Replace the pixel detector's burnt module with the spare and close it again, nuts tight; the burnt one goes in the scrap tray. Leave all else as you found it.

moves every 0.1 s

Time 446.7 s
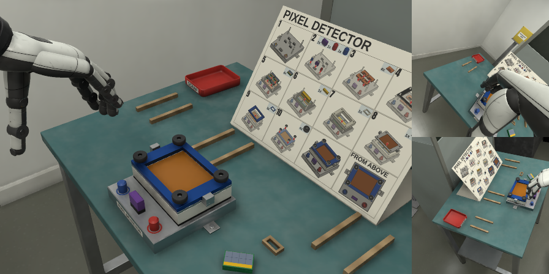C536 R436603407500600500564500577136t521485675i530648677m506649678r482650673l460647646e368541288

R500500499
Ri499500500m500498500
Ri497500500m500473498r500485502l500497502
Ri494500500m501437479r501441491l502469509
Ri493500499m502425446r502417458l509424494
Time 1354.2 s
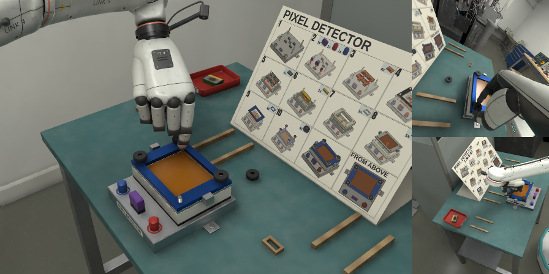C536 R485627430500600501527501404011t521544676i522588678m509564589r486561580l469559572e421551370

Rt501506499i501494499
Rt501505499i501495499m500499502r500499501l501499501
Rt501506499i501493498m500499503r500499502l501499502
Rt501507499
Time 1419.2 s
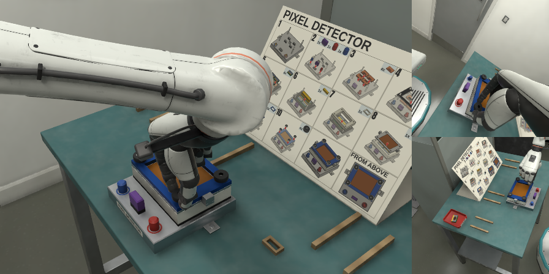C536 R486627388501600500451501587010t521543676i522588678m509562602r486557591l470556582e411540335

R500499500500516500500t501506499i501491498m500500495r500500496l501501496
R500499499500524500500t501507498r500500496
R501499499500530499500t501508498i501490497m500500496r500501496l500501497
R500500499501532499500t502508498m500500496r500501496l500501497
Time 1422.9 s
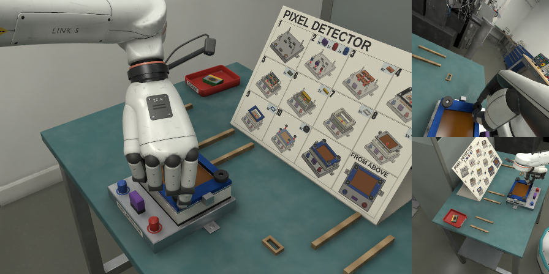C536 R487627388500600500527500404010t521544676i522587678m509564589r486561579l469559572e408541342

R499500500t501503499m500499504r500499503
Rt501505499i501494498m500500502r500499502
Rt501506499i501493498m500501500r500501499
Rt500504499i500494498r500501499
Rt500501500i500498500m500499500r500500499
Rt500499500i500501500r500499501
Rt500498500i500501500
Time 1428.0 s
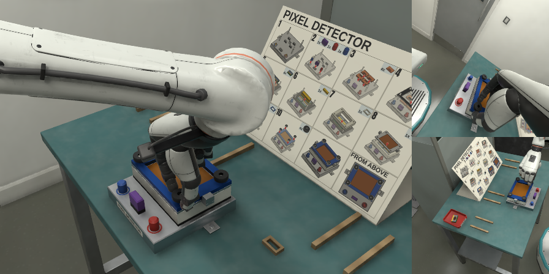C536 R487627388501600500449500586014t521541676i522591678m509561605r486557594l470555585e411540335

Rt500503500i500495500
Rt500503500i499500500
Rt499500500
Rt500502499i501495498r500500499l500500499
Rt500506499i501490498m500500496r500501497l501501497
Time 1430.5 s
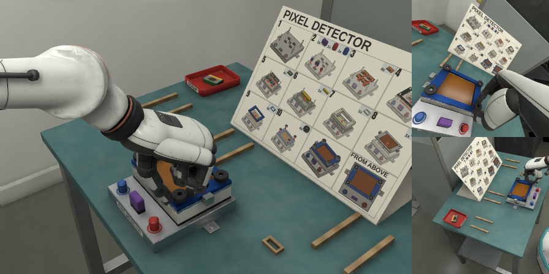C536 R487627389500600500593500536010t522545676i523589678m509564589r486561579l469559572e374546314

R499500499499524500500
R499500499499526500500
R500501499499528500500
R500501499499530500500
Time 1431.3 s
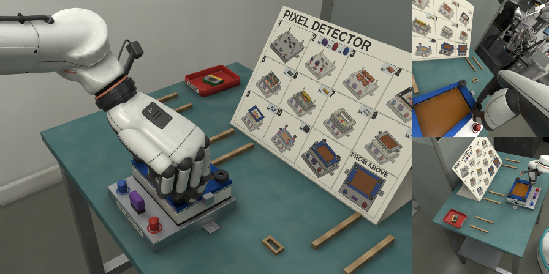C536 R487627389501600501590500457010t523545676i523588678m509564589r486561579l469559572e391541321

R499500500499531501500
R500500499499531501500
R500500500499532501500
R499501500500531501500
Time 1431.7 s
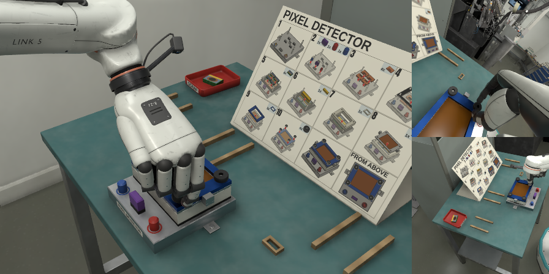C536 R487627388501600501555500416010t522544676i523587678m509564589r486561579l469559572e402540334

R499501500500526501500
R499500500500519502500
R500500500500511502500
hold
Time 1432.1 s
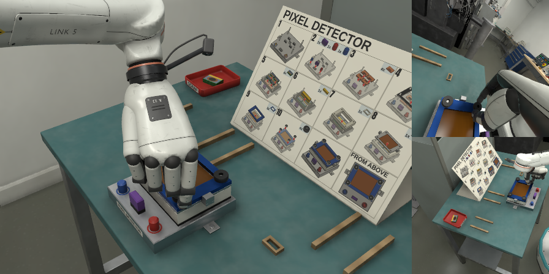C536 R487627388501600501527501404010t522544676i523587678m509564589r486561579l469559572e408541341

R499500500
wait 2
Rt500504499i500495499
Rt500501500i500499500
Rt500499500i500501500
R499500499500500500500t500498500i500501500
Rt500498500i500501500
Rt500497500i500502500
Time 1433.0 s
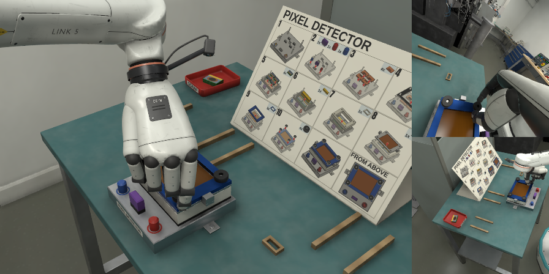C536 R487627388500600501527501404013t522542676i523590678m509564589r486561579l469559572e408541342

Rt500495500i500506499m500498504r500498503l501498503
Ri499506500m500499506r500499505l500498505
Rm500499511r500496506l501496505
Rt500498500r500498508l501498507
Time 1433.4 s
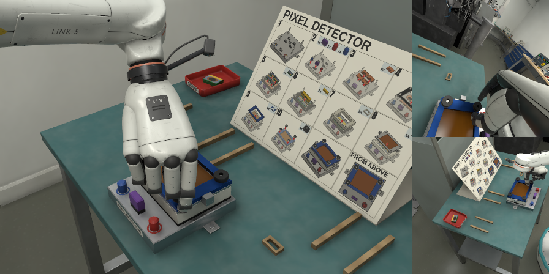C536 R487627388500600501527501404020t522538676i522596678m509562598r486558586l469556578e408541342

R500499499500497500500t500499501m500501505r500500505l501500505
R500497499500491500500m500500503r500500506l500501504
R500495499500482500500m500500503r500500503l500500503
R500495499500467500500m500500503r500500503
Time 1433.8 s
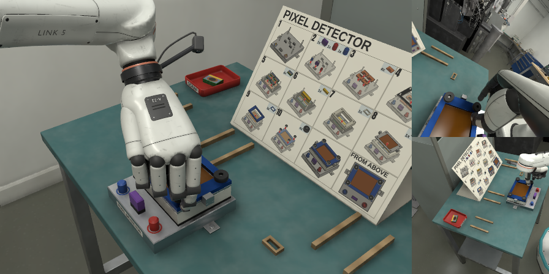C536 R487627388500600500540501408021t521537677i522596678m509562602r486557592l469556583e405540338

R500497499500455499500m500500503r500500502
R499498499500450499500
R499499500501450499500
R499499500501453499500
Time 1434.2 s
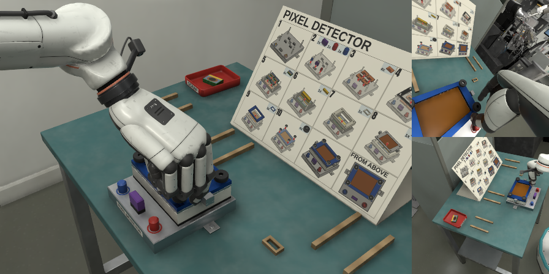C536 R487626389499600499594501466021t521537677i522596678m509562605r486557594l469556584e391541321

R500498499501457499500
R500498499501463499500
R500499499502471499500
R500499499502476499500
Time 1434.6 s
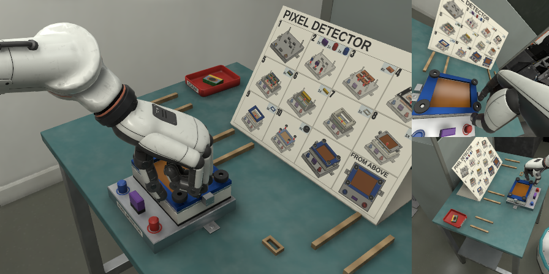C536 R487626389499600499598501517021t521537677i522596678m509562605r486557594l469556584e378545313

R500499499502477499500
R500499499501477499500
R501499499501478500500
R501499499501479500500
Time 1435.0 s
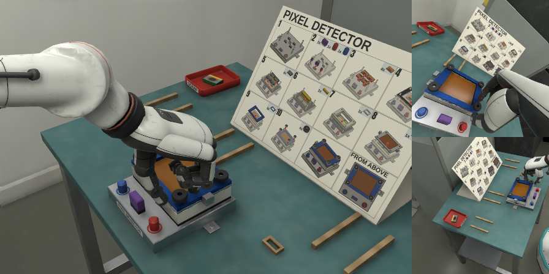C536 R487626389500600498587501550021t521537677i522596678m509562605r486557594l469556584e373546315

R501499499501479500500
R500500499501479500500
R501500499501478500500
R501500499501477501500
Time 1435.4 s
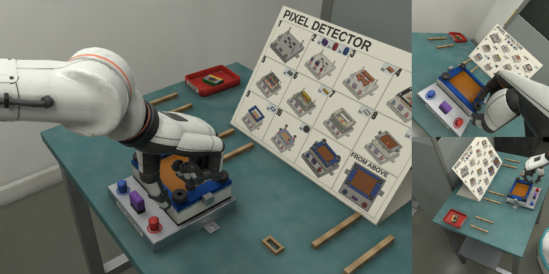C536 R487626388501600498565501576021t521537677i522596678m509562605r486557594l469556584e374545321

R501499500501477501500
R501500500501476501500
R501499500501474501500
R501500500501470501500
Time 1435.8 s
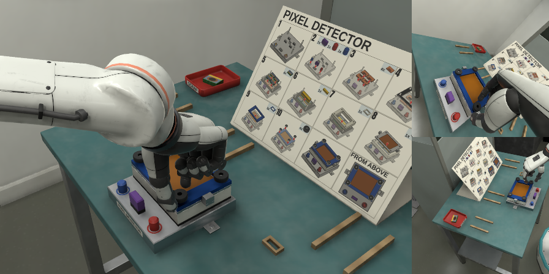C536 R487626388501600499537500593021t521537677i522596678m509562605r486557594l469556584e382542327

R501500500500467501500
R500500500500464501500
R500500500499458502500
R501501500499458502500
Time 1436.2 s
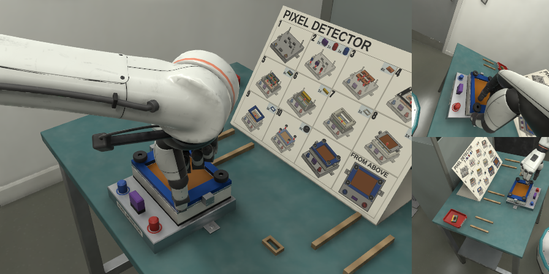C536 R486626388503600500481501598021t521537677i522596678m509562605r486557594l469556584e399540332

R502503500499468502500
R501503499499481502500
R500502499500491502500
hold
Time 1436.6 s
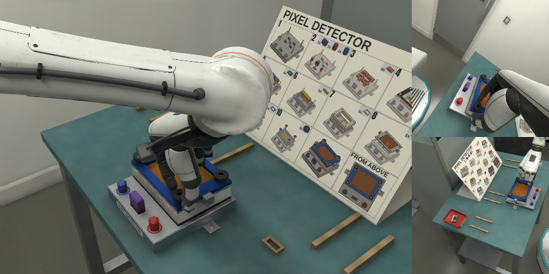C536 R487627388502600501449501586021t521537677i522596678m509562605r486557594l469556584e410540335

hold
Rt500505500i500496500
Rt500506500i500494500
Rt500505500i500494500
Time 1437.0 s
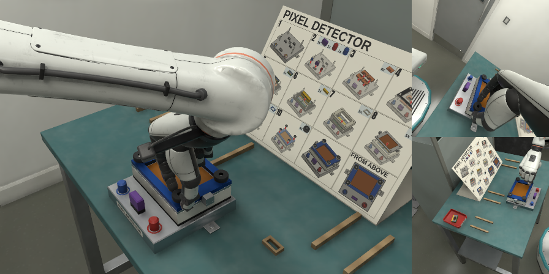C536 R487627388501600500449500586014t522542677i522592678m509562605r486557594l469556584e411540335

Rt500505500i500494500
Rt500504500i500498500
Rt500501500
Rt500503499i501494499r500500499
Rt500507498i501490498m500500496r500500496l501500497
Rt500510497i501487496m500499495l501501496
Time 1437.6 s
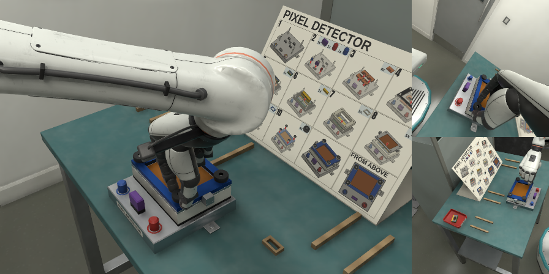C536 R487627388501600500449500586010t522544677i522589679m509562604r486557593l470556583e411540335

Rm500500495r500500496
R500500499499502500500m500500495r500500496l501501496
R500499499499508500500i502489497m500500496r500500496
R500499499500515500500t501509498m500500496r500501496l500501497
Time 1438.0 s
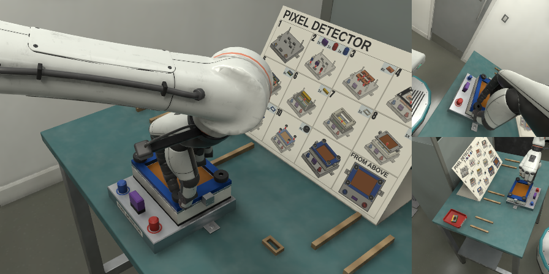C536 R487627388501600499452501588009t521545676i522589678m509562598r486557588l470557579e410540335

R500499499501524500500m500500496r500501496l500501497
R500498499501530499500m500500496r500501496l500501497
R499498499500531499500m500500496r499501496l500501497
R499499499500532499500m500501496r499501497
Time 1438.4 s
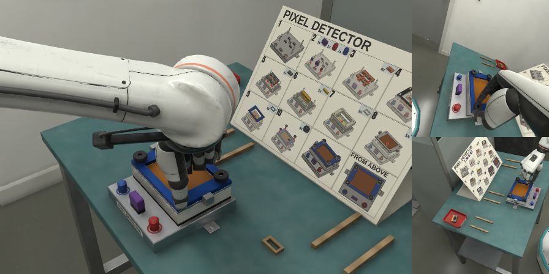C536 R487627388500600499487501599009t521545676i522589678m510562593r486558583l470558575e398540331

R500499499501532498500t503509498r499502498l500501498
R500499499501532498500
R500499499500531498500
R500499499500530498500m499501499r500501499
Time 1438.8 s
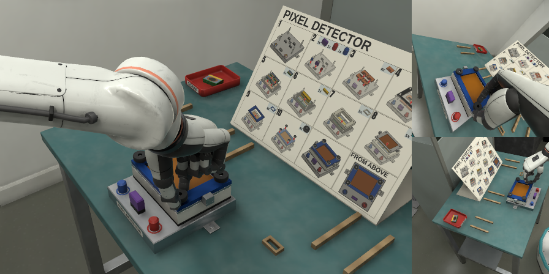C536 R487627389499600499535501594009t521545676i522589678m510563590r486560580l469559572e383542327

R499499499500528498500
R499499499500524499500
R500499499500523499500
R500500499500522499500
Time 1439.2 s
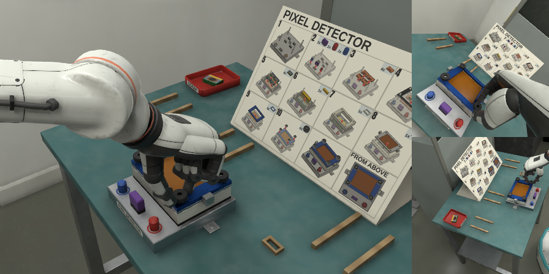C536 R487627389499600500572501569010t522545676i522589678m509564589r486561580l469559572e374544321

R499500499500521499500
R499500499500521499500
R499500499499521499500
R499499499499521499500
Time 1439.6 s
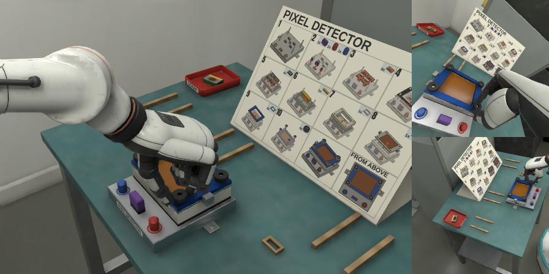C536 R487627388500600500591500543009t522546676i522589678m509564589r486561580l469559572e373546315

R499500499499522500500
R499500500499524500500
R500500500499527500500
R500500499499529500500
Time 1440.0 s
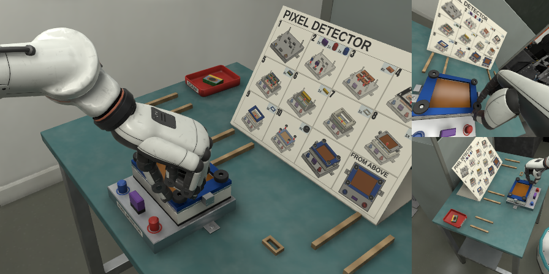C536 R487627389500600501599500512009t522546676i522589678m509564589r486561580l469559572e378545312

R500500499499530500500
R500500500499532500500
R500500500499532501500
R500501500499531501500
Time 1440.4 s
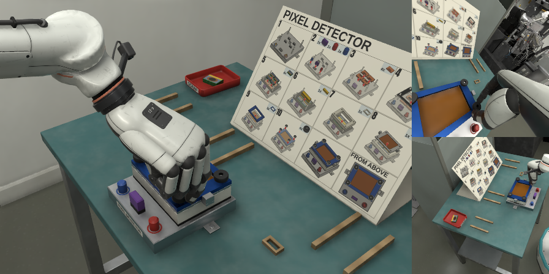C536 R487627388501600501592500460009t522545677i522588678m509564589r486561580l469559572e389542318

R500501500499531501500
R500501500499531501500
R500501500499532502500
R500501500499532502500
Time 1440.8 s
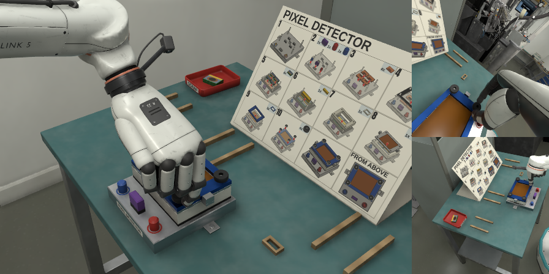C536 R487627388501600501563500422009t521545677i523587678m509564589r486561580l469559572e399540331

R500501500499530501500
R500501500499525501500
R500501499500518502500
R501501499500509502500
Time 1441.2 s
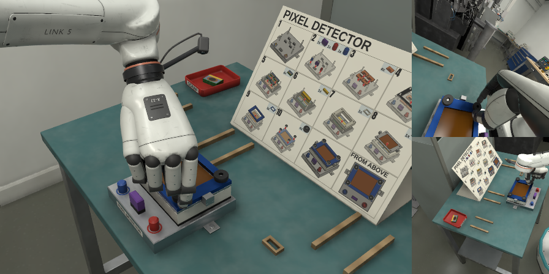C536 R487627388501600501529500404009t521545677i523587678m509564589r486561580l469559572e407540341

R500501499500503501500t503509498i500492498
hold
hold
Rt503510497
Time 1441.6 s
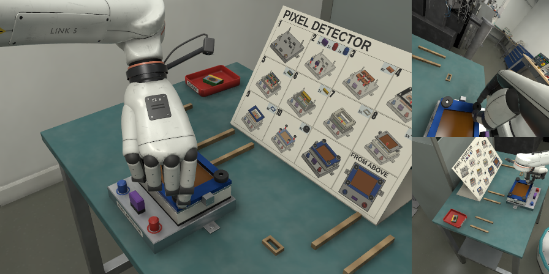C536 R487627388501600501527500404010t521545677i522587678m509564588r486561580l469559572e408541341

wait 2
Rt502505499i501496499
Rt500500501i500499500
Rt500499500i500501500
Rt500499500i499502500
Rt500498500i499502500
R500500500t500498500i499503500
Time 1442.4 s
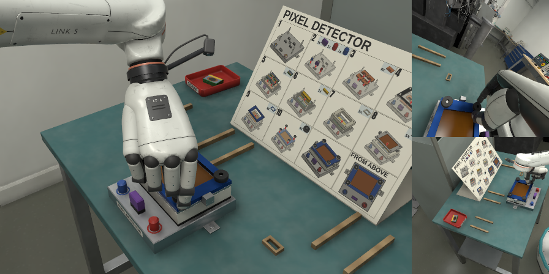C536 R487627388500600501527500404013t521542677i522589678m509564589r486561580l469559572e408541341

Rt500493500i500507500m500498506r500500504l500498504
Rt500495500m500499506r500498505
Rm500499511r500495506l501497508
Rm500500506r500498507l501499505
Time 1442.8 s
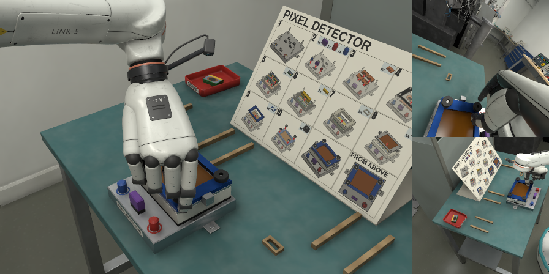C536 R487627388500600500527500404021t521536677i522596678m509563594r486559584l469557576e408541342

Rm500501505r500500506l500500504
Rm500500503r500501505l500500502
R500498499500496500500m500500503r500500503l500500502
R500495499500489500500m500500503r500500503l501500502
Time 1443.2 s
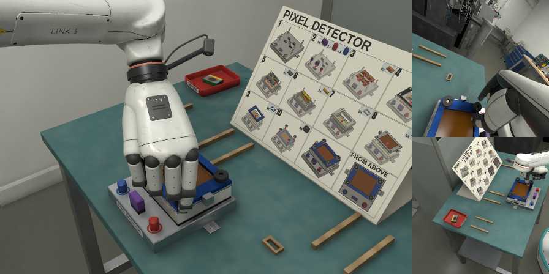C536 R487627388500600500529500404022t521536677i522597678m509562602r486557592l469556582e408541341

R500494499500480500500m500500503l501500502
R500496499500465500500r500500501
R500499499500453500500m500500502l500499501
R500499499500450499500
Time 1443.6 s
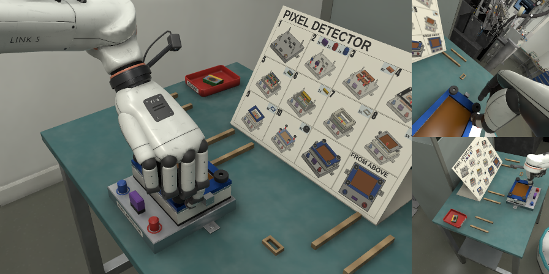C536 R488626388499600500572500430022t521536677i522597678m509562605r486557594l470556584e398540329

R499499499501451499500
R498499499501455499500
R498499499501459499500
R499499499502465499500
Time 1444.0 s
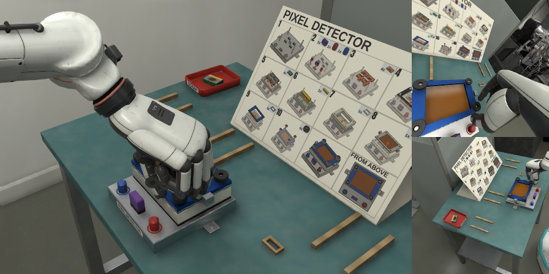C536 R487626389499600498600501493022t521536677i522597678m509562605r486557594l469555584e383543314

R500498499502472499500
R500498499502476499500
R500499499501477499500
R501500499501478499500
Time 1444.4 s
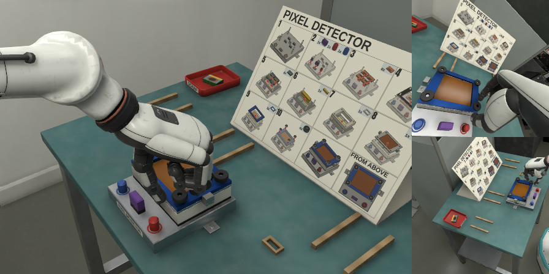C536 R486626389499600499596501529022t521536677i522597678m509562605r486557594l469555584e374546313

R501500499501479500500
R501499499501479500500
R500499500501479500500
R500500500501479501500
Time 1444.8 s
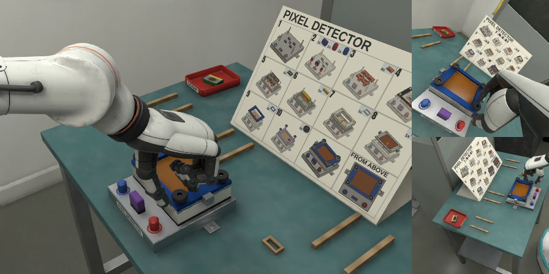C536 R486626388501600498579501562022t521536677i522597678m509562605r486557594l469555584e372545318

R501500499501479501500
R501499499501477501500
R501499500501476501500
R501500501501476501500
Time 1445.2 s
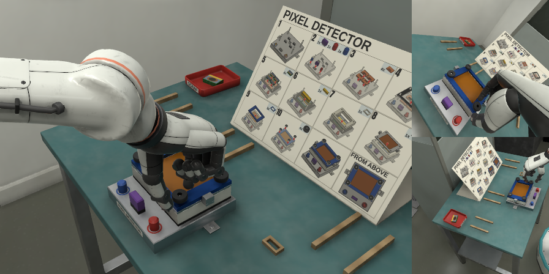C536 R486626388501600498553501585022t521536677i522597678m509562605r486557594l469555584e377543324

R501500500501474501500
R501500499501469501500
R501500500500466501500
R501500500500463502500
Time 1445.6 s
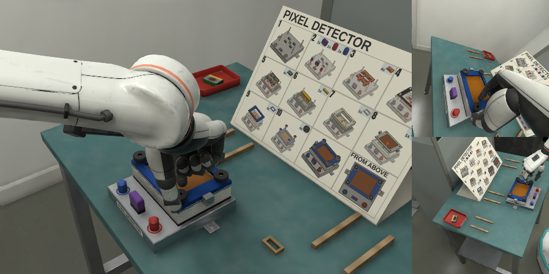C536 R486626388502600499509500600022t521536677i522597678m509562605r486557594l469555584e390540329

R500500500499458502500
R500501500499460502500
R500504500500471502500
R500504500500482502500
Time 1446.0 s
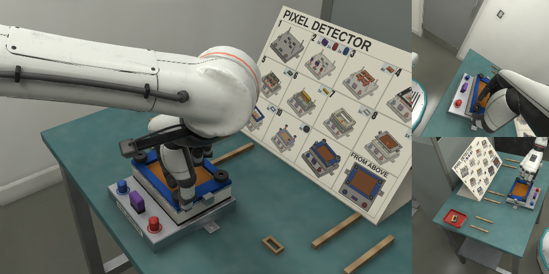C536 R486626388503600500455501589022t521536677i522597678m509562605r486557594l469555584e408540334

R500502500
R500501500499499502500
hold
Rt501506500i500494500
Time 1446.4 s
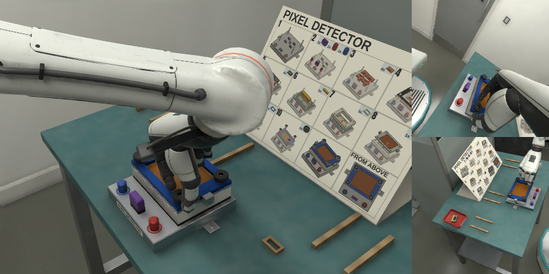C536 R486627388501600500449501586022t521536677i522597678m509562605r486557594l469555584e411540335

hold
Rt501506500i500494500
Rt500505500i500494500
Rt499505500i500494500
